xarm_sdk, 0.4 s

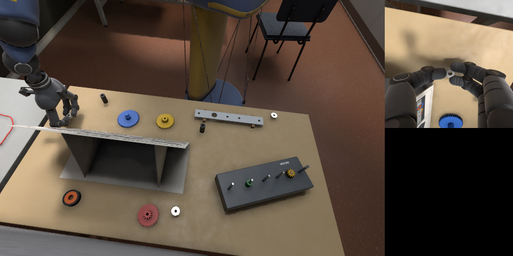R -154 -981 848, 0 -1 -100, -57 82 0, 5, tips 0 -16 158, 15 11 160, -15 12 160. Base. Camera 465 -1059 1472, -29 45 -85, 80 59 4
arm.set_servo_cartesian([-154.3, -980.8, 847.9, -179.7, -0.4, -145.0])
arm.set_gripper_position(29)
arm.move_thumb(0.0, -16.1, 158.2)
arm.move_index(15.2, 11.5, 159.7)
arm.move_middle(-15.2, 11.7, 159.5)
base.move(0.0, 0.0, 0.0)

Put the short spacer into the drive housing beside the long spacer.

arm.set_servo_cartesian([-154.4, -981.6, 856.6, -179.8, -0.3, -145.0])
arm.set_gripper_position(0)
arm.move_thumb(0.0, -14.5, 157.3)
arm.move_index(15.2, 10.3, 158.7)
arm.move_middle(-15.2, 10.6, 158.6)
